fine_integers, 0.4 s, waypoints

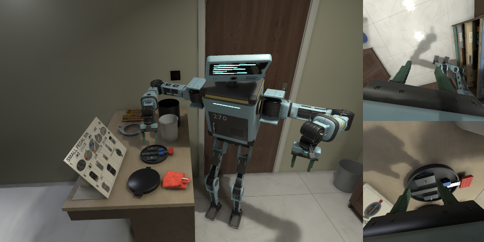R 396 -428 954, 32 21 -93, -54 84 1, 67. L 341 450 1041, 0 -1 -100, -1 -100 1, 60. Base. Camera 1295 359 1773, -75 -44 -50, -49 87 -5
39550,-42810,95422,-7721,26548,1596,6664,34096,45011,104124,31342,-197,-10,5986,0,0,0

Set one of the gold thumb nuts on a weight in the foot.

32103,-54532,98708,-2123,28540,872,6664,34054,44985,104144,31345,-197,-6,5986,7,6,-1
